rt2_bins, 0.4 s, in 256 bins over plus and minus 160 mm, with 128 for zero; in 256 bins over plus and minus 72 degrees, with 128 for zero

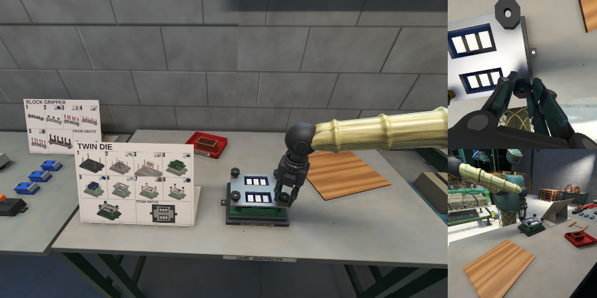R 551 -213 135, 0 0 -100, -49 -87 0, 31. Base. Camera 136 -2 659, 79 -1 -62, -1 -100 0

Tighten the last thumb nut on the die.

0 128 128 128 128 128 49 210 128 128 128
